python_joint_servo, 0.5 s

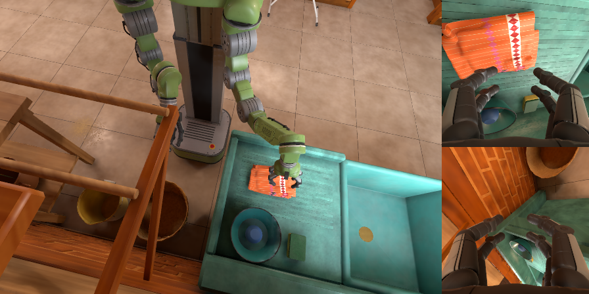R joints -38 -4 55 100 101 146 -20, 499 30 199, 66 12 -74, -74 30 -61, 39, tips 19 -28 146, 18 28 146, -18 28 147, -18 -28 147. L joints 33 11 56 63 112 150 -9, 509 507 105, 17 23 -96, -2 97 24, 60, tips 18 38 147, 18 -38 147, -18 -38 147, -18 38 147. Torso joints 592. Camera 790 251 938, -40 -4 -91, -21 98 6
right.servo_j([-0.663, -0.064, 0.965, 1.750, 1.771, 2.555, -0.353])
right.gripper.move(0.039)
right.move_thumb(0.019, -0.028, 0.146)
right.move_index(0.018, 0.028, 0.146)
right.move_middle(-0.018, 0.028, 0.147)
right.move_ring(-0.018, -0.028, 0.147)
left.servo_j([0.576, 0.186, 0.978, 1.100, 1.947, 2.621, -0.149])
left.gripper.move(0.060)
left.move_thumb(0.018, 0.038, 0.147)
left.move_index(0.018, -0.038, 0.147)
left.move_middle(-0.018, -0.038, 0.147)
left.move_ring(-0.018, 0.038, 0.147)
torso.move(0.592)

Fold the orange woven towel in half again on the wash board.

right.servo_j([-0.661, -0.074, 0.991, 1.734, 1.770, 2.557, -0.355])
right.move_thumb(0.019, -0.027, 0.146)
right.move_middle(-0.018, 0.027, 0.147)
left.servo_j([0.730, 0.429, 0.771, 0.975, 2.198, 2.517, -0.130])
left.move_thumb(0.018, 0.038, 0.146)
left.move_index(0.018, -0.039, 0.146)
left.move_ring(-0.018, 0.038, 0.146)
torso.move(0.590)
